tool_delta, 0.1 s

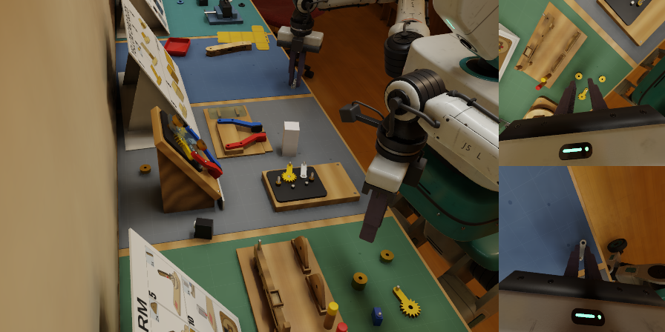R 176 687 1265, 0 100 0, 95 0 -30, 12. L 235 556 524, 0 100 0, 49 0 87, 30. Base. Camera 700, 3 64 77, 100 -5 0

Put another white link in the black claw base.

R500500500500500500488 L481500509500499517500 B500500500
